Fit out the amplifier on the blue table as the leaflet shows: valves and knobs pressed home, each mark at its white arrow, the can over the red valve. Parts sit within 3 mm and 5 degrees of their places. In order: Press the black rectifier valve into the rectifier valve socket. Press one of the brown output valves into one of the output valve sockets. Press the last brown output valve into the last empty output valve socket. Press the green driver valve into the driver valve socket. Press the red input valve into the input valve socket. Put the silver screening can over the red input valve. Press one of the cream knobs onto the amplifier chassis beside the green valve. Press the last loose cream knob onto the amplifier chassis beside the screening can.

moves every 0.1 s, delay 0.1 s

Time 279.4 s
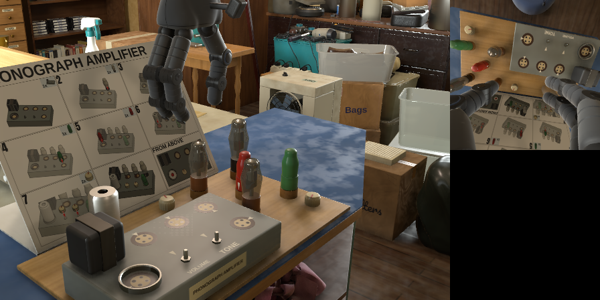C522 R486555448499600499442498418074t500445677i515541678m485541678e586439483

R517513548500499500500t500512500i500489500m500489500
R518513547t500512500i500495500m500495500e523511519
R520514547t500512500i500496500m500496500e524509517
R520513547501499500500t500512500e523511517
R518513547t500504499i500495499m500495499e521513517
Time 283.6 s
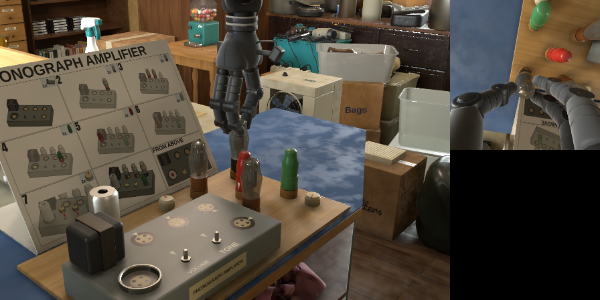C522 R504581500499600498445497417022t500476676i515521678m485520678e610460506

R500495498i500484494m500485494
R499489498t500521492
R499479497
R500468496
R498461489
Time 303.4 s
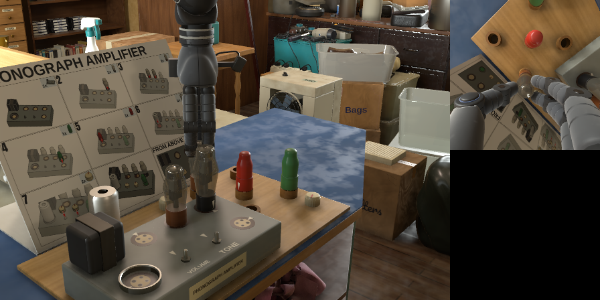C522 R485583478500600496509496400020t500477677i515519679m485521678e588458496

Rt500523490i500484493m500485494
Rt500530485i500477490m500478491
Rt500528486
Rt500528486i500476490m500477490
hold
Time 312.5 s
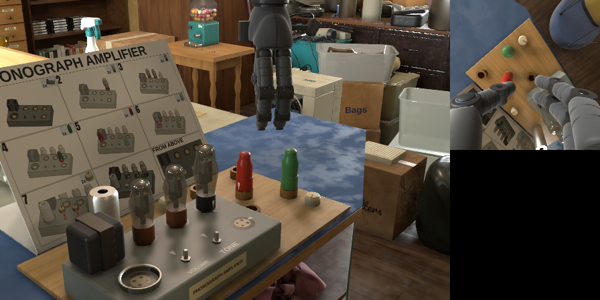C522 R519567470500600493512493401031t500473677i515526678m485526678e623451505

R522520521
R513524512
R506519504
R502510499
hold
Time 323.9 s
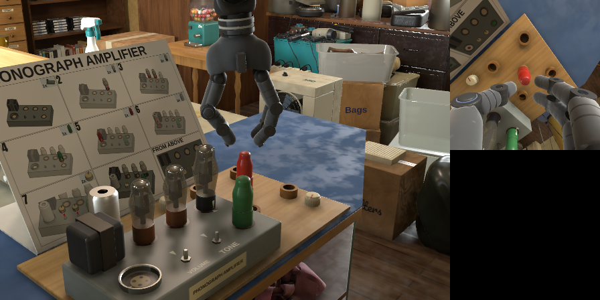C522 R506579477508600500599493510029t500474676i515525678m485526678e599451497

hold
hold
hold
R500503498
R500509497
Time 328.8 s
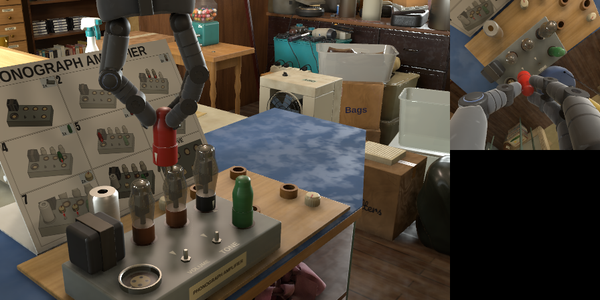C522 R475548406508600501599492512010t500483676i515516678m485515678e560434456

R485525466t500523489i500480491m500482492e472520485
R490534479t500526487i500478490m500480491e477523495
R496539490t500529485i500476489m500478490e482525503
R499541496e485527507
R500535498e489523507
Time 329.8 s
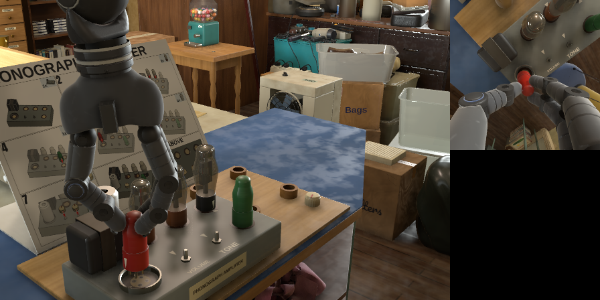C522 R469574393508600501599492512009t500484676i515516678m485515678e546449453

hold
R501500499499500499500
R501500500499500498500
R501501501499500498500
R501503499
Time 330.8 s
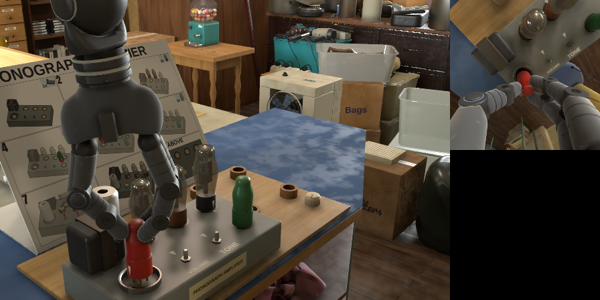C522 R469578394511599499599490512010t500483676i515516678m485515678e544452454

R501506499t500522490i500481492m500483493
R501507499t500524488i500478490m500481491
R501507499t500527486i500476489m500479490
R501507499t500528485i500475488m500477489
R501509499m500477490
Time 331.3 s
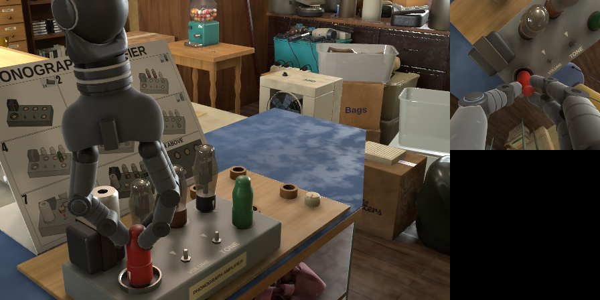C522 R469580394511599499599490511009t500484676i515516678m485515678e544454454

R500510499t500528486
R500510499
R500499499t500528485i500476489
hold
hold
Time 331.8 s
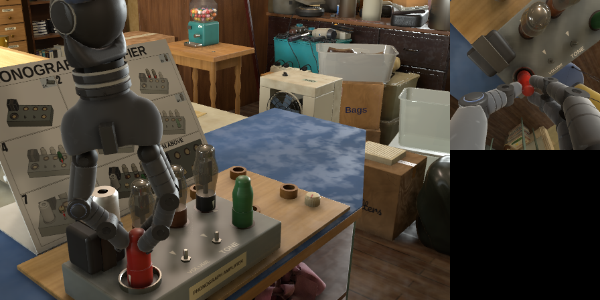C522 R469581393511599499599489511009t500484676i515516678m485515678e543454454

hold
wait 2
R501498500
R501497500
hold
hold
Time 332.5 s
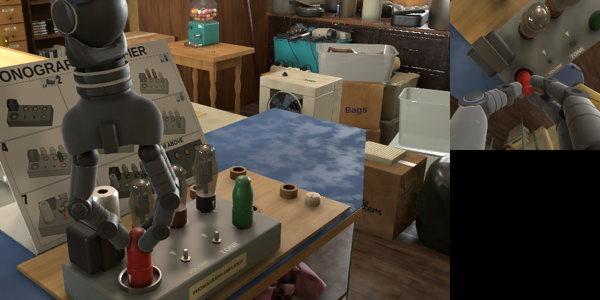C522 R469581394511599499599489511009t500484676i515516678m485515678e543454454

R501499499500500500500
hold
hold
hold
R500499499500500500500
hold
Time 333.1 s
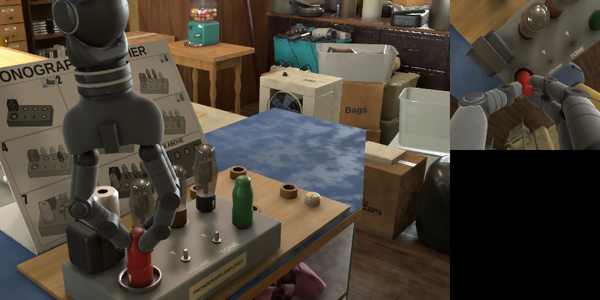C522 R469581394511599498599489511009t500484676i515516678m485515678e544454455

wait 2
Rt500520490i500483493m500483493
Rt500506497i500495498m500495498
Rt500499500i500501500m500501500
Rt500498500i500502500m500502500
Rt500497500i500503500m500504500
Rt500496500i500504500m500506500
Rt500486500i500514500m500515500
Rt500480500i500521499m500522499
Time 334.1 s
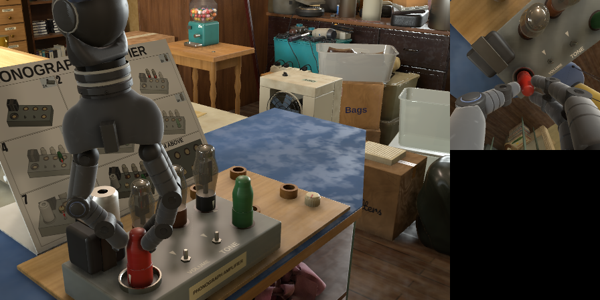C522 R469581394511599498599489511017t500480676i515520678m485519678e544454455

Ri500516500m500516500
Rt500491500
Ri500502500m500502500
hold
R501497498
R501492498501500500500
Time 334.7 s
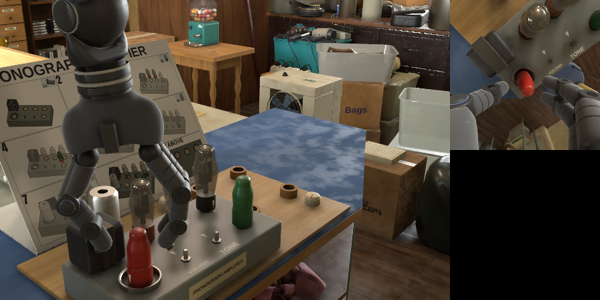C522 R469581394511599498599489511055t500460676i515538678m485538678e544454455

R500483499501499500500
R498471503
R495465511
R489471524500499501500
R482481537500499502500
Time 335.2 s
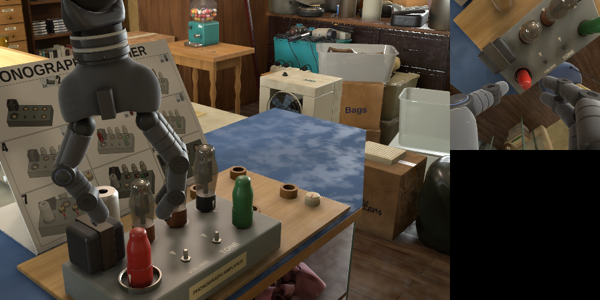C522 R468570396511599499599490512055t500460676i515538678m485538678e547448454

R479492544501499502500e506497506
R479498546501498502500e504500505
R480499544501498502500e503503506
R481501543501498503500e501506507
R480507542501498503500e498510507
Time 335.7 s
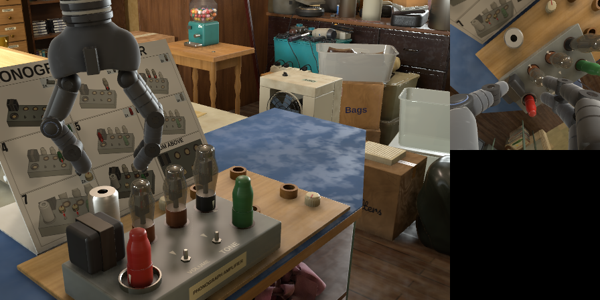C522 R457565422507600499599493515055t500460676i515538678m485538678e552446458

R481515538501498502500
R485524527501499502500
R491530515501500503500
R497525506
R500515500
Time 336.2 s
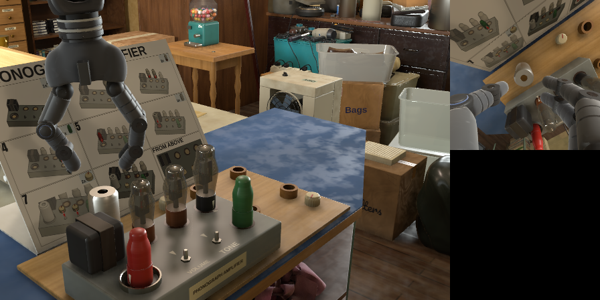C522 R449577438504600500598496517055t500460676i515538678m485538678e549455462

R500505497
R500501497
hold
hold
R501504498
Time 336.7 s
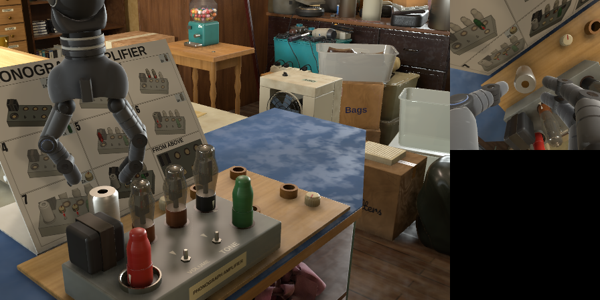C522 R449580438503600500598497517055t500460676i515538678m485538678e549456463

R501510496
R501517496
R501521497
R500518498
R500511499
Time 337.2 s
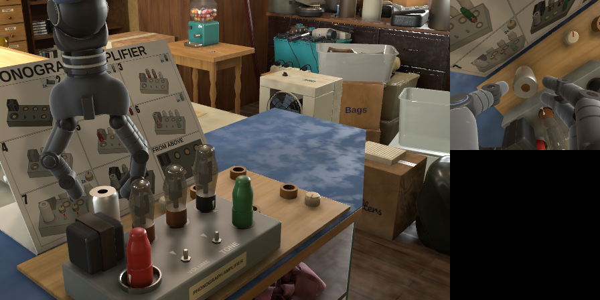C522 R450587437503600500598497517055t500460676i515538678m485538678e547460464

R501504499
R501500498
hold
hold
R500499499t500503500i500496500m500496500
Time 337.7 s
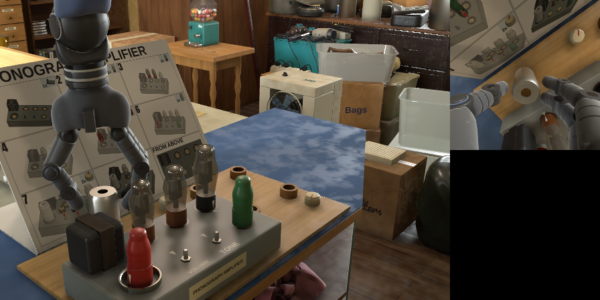C522 R450590437503600500598497517055t500460676i515538678m485538678e546462464

Rt500504500i500495500m500495500
hold
Rt500504500i500495500m500496500
Rt500504500i500495500m500496500
Rt500504500m500496500
Rt500504500i500495500m500496500
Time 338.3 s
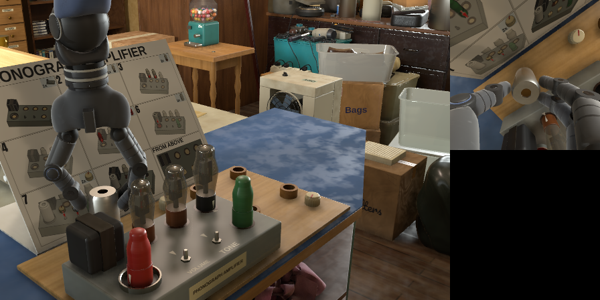C522 R450590437503600500598497517043t500466676i515531678m485532678e546462464

Rt500504500i500495500m500496500
Rt500499500i500501500m500496500
Rt500501500i500499500m500500501
Rt500512497i500491497m500492498
Rt500523492i500482494m500485495
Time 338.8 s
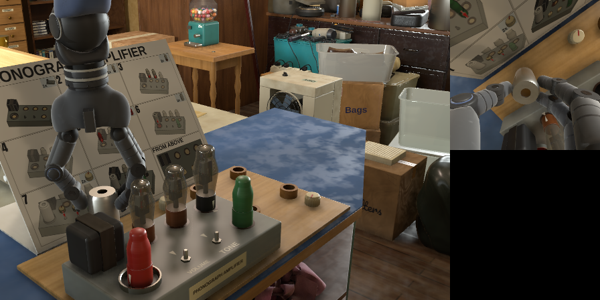C522 R450590437503600500598497517038t500469676i515529678m485529678e546462464

R500498499m500484495
R500493499t500521493i500482495m500483495
R500485498
R500473498e504486495
R501464499e505480492
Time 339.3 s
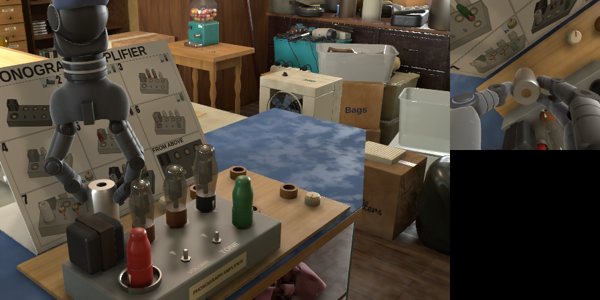C522 R449584437503600500598497517035t500470676i515528678m485527678e548458464

R501456499
R501452497
R503451492t500522492i500481494m500483494
R507454485t500525490i500479493m500480493
R513463474t500528489i500477492m500478492
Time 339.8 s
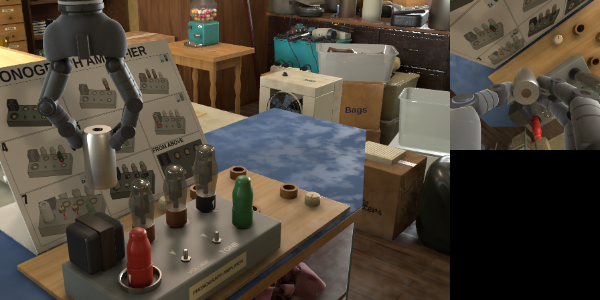C522 R451560434502600500598498517035t500470676i515528678m485527678e554444459

R517474464t500530488i500476492m500477492
R519484458t500529488e504489493
R520491456e501492493
R521494455e499495494
R521495454e498497494
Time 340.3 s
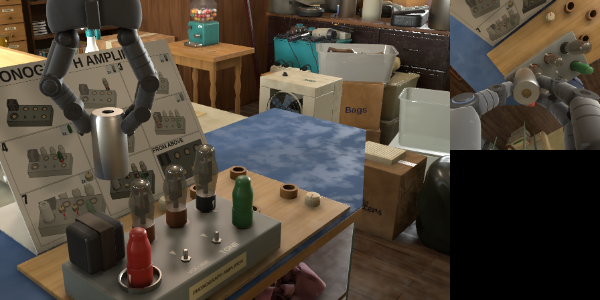C522 R461551413502600501598498517034t500471676i515528678m485527678e557437456

R520496456e498498494
R519497460e497499494
R515505470e495504498
R510514480e492509501
R505516490t500527490i500477493m500479493
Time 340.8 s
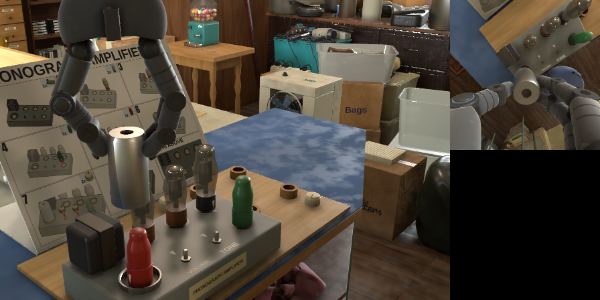C522 R469553395503600501598497517034t500471676i515528678m485527678e555437453

R502513496t500521493i500482495m500483495
R501506498t500520493i500483495m500484495
hold
hold
R501504497
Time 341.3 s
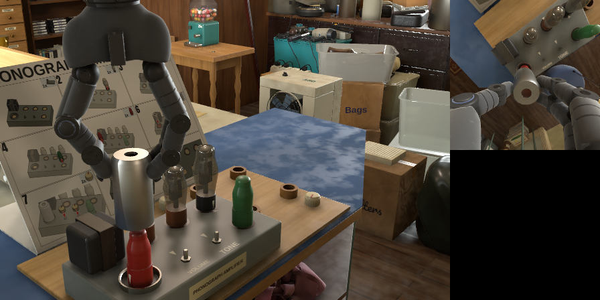C522 R470557394503600500598497517035t500470676i515528678m485527678e554439454

R502511496
R502519496501500499500
R501524497
R500527497
R501527497
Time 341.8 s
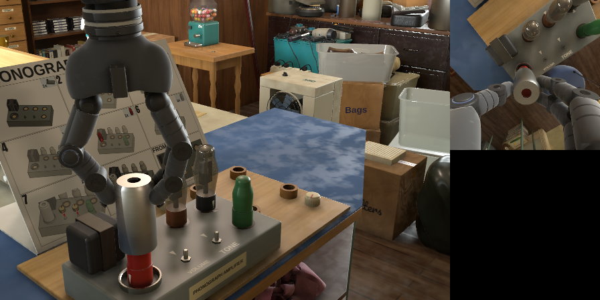C522 R470568393504600501598496517035t500470676i515528678m485527678e549445455

R501521498
R501514499
R501506499
hold
hold
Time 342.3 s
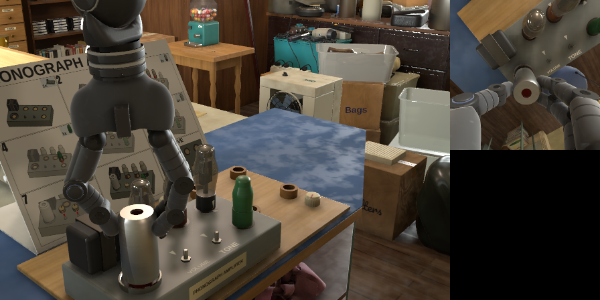C522 R470575393504600501598496517035t500470676i515528678m485527678e547450456

R499499499
R498500500e500500499
R499502500
R500503499
R500504499
R500504499
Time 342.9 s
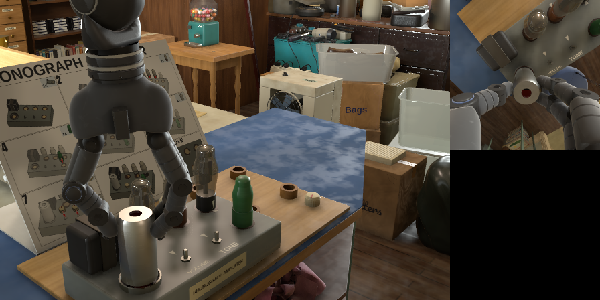C522 R470577393504600501598496517035t500470676i515528678m485527678e547450455

R500504499
R500504498
R500503498
R500499499
Rt500523492i500480494m500481494
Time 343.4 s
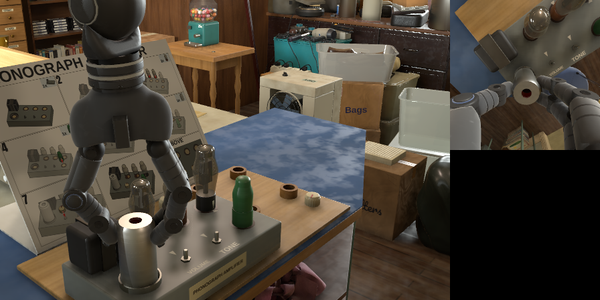C522 R470578393504600501598496517035t500470676i515528678m485527678e546451455

hold
R501499498
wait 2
Rt500522492i500481494m500482494
Rt500511497i500491498m500491498
Rt500499500i500500501m500500501
Rt500498500i500502500m500502500
Rt500498500i500503500m500503500
Rt500497499i500504499m500504499
Rt500492500i500509500m500509500
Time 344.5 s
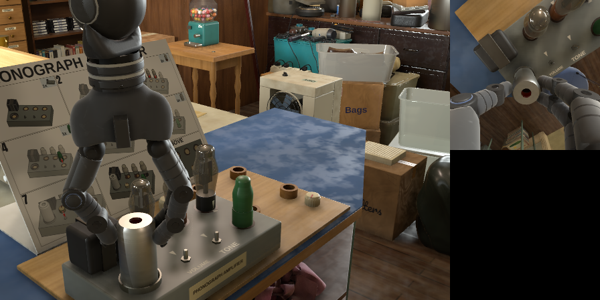C522 R470578393504600501598496517040t500467676i515531678m485530678e546451456

Ri500507500
Rt500496501m500505500
hold
hold
R500495499
R500490499
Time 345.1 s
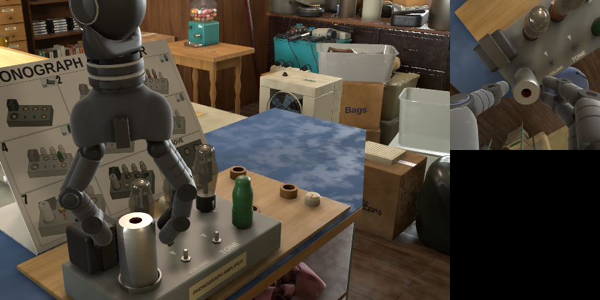C522 R470578393504600501598496517054t500461677i515538678m485538678e546451456

R503480501
R506470505
R514474516500499500500
R524488528500498500500
R531499536500497500500e530496532
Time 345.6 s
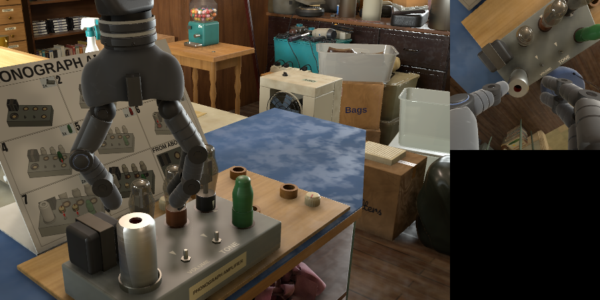C522 R476568400503600501598497519054t500461677i515538678m485538678e556444462

R533503538e531498532
R533504537500498499500e532500532
R533504537500497499500e533501531
R533504537500497499500e533502530
R533504536500498499500e534503529
